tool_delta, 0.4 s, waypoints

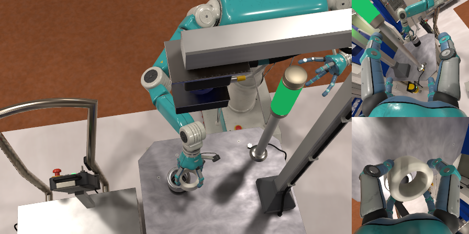R 29 1385 443, -4 92 -39, -77 -28 -57, 88, tips 0 -50 124, 50 0 123, 0 51 123, -50 0 123. L 480 1232 766, -86 18 -49, -51 -17 84, 126, tips 0 73 123, 73 0 123, 0 -73 123, -73 0 123. Camera 1537, -1 90 44, 100 2 0

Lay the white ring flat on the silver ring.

R461517504499498505485t500509500i478500498m500478498r523500498 L500500500500500500500
